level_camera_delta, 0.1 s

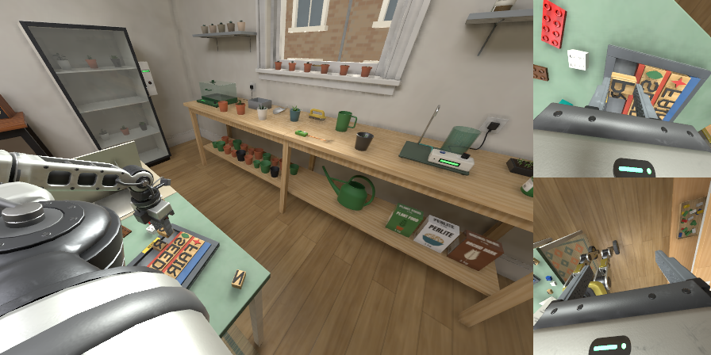R 439 133 -101, 0 100 0, 77 0 -64, 110. L -342 485 377, 0 100 1, 92 0 -38, 41. Base. Head 40 36. Camera 1374, 0 59 81, 100 0 0

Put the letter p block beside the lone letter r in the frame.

R500500500 L500504499499500500460 B500500500
